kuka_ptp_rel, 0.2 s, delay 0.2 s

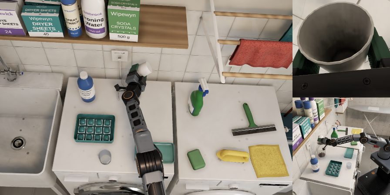R joints 30 63 44 73 -27 -15, 705 -472 215, 55 -82 -15, 57 25 78, 66. Torso joints 487. Camera 111 153 1424, 33 -39 -86, -69 -72 6

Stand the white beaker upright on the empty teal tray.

PTP_REL {A1 -0.04, A2 -0.42, A3 0.28, A4 0.93, A5 -0.01, A6 1.61}
GRIP(61.4)
